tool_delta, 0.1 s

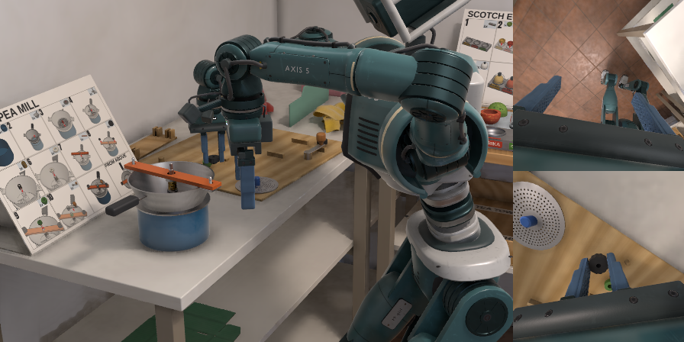R -125 736 1958, 0 100 0, -98 0 -18, 27. L -33 522 1255, 0 100 0, -10 0 100, 110. Base. Camera 1658, -1 37 93, 100 3 0

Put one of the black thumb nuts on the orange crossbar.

R507502493500500496473 L500500500
